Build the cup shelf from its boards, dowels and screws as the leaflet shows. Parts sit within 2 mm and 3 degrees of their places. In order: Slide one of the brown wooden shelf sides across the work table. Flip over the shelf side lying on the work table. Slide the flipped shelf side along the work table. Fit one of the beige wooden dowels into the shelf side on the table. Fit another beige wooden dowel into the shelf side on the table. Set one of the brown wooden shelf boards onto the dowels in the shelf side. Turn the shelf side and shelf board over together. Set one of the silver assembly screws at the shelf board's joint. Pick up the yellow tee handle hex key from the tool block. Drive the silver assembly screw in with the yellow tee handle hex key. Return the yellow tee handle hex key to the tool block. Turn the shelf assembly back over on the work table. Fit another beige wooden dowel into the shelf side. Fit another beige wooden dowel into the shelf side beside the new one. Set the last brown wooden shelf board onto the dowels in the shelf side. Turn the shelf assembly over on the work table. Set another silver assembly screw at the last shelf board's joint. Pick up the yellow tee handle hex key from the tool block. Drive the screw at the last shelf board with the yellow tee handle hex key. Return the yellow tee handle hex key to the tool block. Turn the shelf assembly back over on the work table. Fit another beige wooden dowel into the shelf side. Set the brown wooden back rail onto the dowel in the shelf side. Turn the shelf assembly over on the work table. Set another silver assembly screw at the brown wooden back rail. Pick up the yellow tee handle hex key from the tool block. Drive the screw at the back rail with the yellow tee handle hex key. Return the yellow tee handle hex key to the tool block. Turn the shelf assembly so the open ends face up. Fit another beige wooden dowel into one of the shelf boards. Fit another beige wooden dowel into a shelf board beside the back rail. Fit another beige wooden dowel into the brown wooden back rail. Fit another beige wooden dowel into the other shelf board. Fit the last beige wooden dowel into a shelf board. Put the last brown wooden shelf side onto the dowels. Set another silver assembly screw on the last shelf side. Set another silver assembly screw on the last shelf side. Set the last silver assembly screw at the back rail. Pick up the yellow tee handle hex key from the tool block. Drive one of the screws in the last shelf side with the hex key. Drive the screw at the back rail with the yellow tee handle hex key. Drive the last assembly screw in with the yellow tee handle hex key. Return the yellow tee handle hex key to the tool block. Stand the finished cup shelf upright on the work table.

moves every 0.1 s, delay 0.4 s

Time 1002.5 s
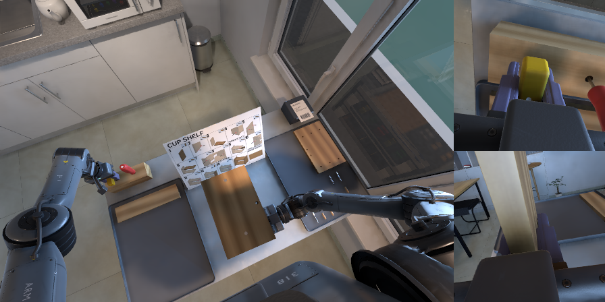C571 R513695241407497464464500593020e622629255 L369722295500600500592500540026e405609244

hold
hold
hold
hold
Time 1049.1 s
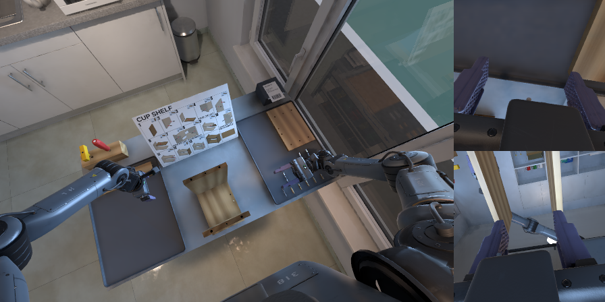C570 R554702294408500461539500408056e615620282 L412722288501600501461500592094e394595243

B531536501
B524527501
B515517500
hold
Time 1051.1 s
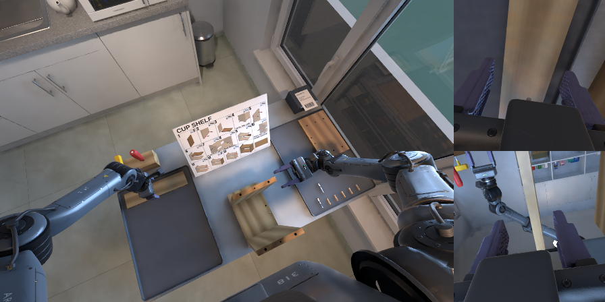C570 R555702290409500459541500409056e617620279 L416730283500600500460500592081e403601239

L501505501
L500504500
hold
L500500500
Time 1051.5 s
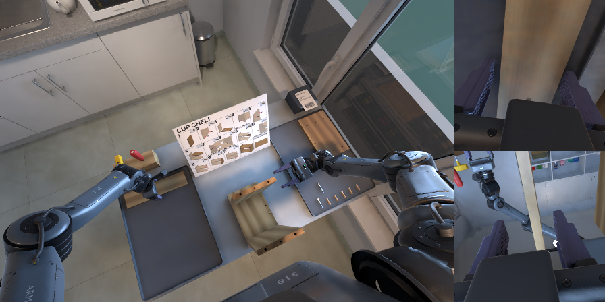C570 R555702290409500459541500409056e617620279 L416737283500600499460500592081e408607240

hold
hold
L500500500500500500460
L500500500500500500460
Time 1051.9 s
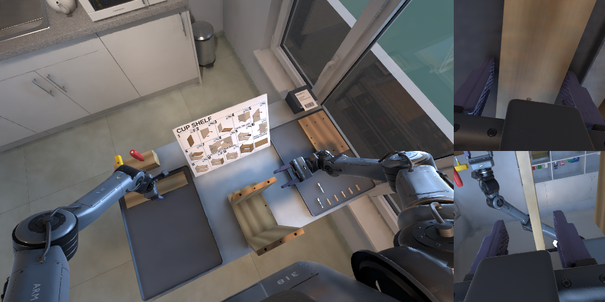C570 R555702290409500459541500409056e617620279 L417739283500600500460500592081e409608240

L500500500500500500460
L500500500500500500460
L500500500500500500490
L500500500500500500490
L500500500500500500490
hold
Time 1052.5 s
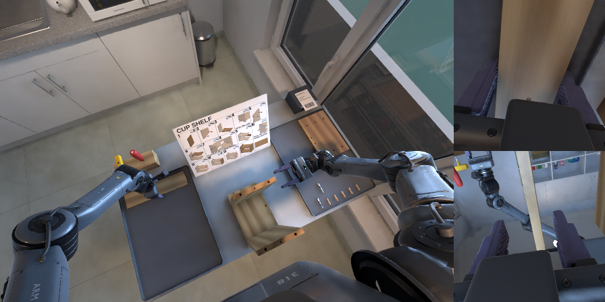C570 R555702290409500459541500409056e617620279 L417738284500600500460500592070e409608240

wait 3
L500497500
L500493500
L500487499501500499500
L502481497501500497500
L506475493502500494500
L511471488504500491500
L514470484505500488500
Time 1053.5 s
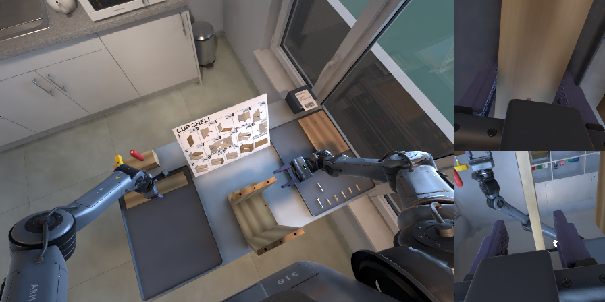C570 R555702290409500459541500409056e617620279 L417737284500600500460500592070e408607240

L517471482506500485500
L519472482507500484500
L519473483507500484500
L520477484507500484500
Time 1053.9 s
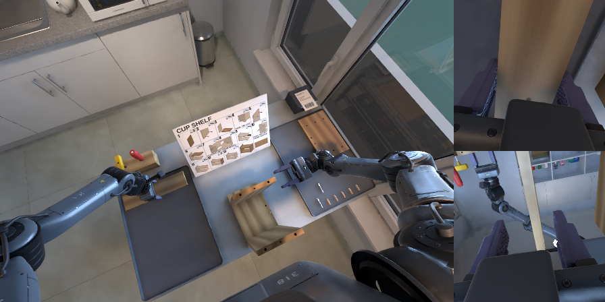C570 R555702290409500459541500409056e617620279 L420727280508600504460500592070e397599234

L521480486507500483500
L521482488507500483500
L519483490507500484500
L518485490506500485500
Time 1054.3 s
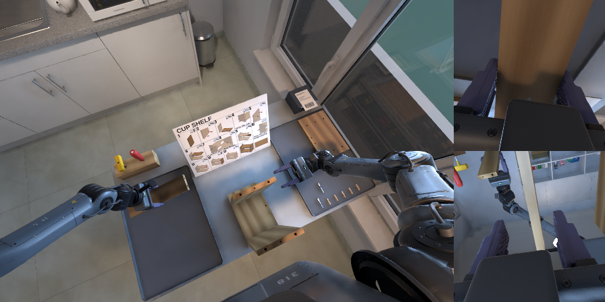C570 R555702290409500459541500409056e617620279 L427714272530594514460499592070e384592219

L518485491506500485500
L518485491507500484500
L518484490507500484500
L518485489507500484500
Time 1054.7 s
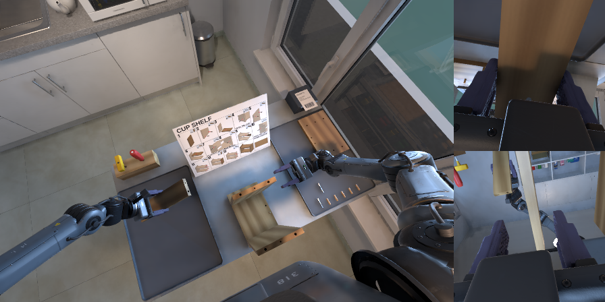C570 R555702290409500459541500409056e617620279 L437706267552582524460499592070e379591206

L517486491507500484500
L516488492507500484500
L515489493507500484500
L514491494507500484500
